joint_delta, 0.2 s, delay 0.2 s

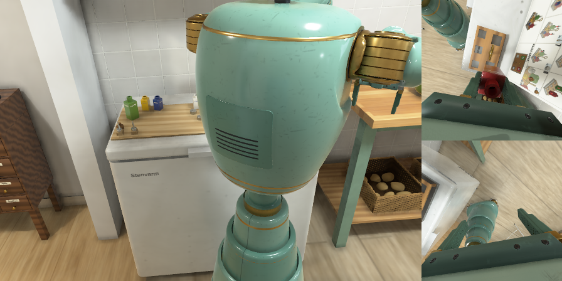R joints 77 54 -79 128 119 -115 112, 354 -211 199, 0 0 -100, 0 -100 0, 110. L joints 90 14 -78 71 139 -140 -118, 513 100 271, -12 13 -98, 74 67 0, 44. Torso joints 418. Base. Camera -722 -341 673, 68 51 -52, 58 -81 -4

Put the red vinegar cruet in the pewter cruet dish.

R499501501500500501499500 L359466558461289575386490 B500500500
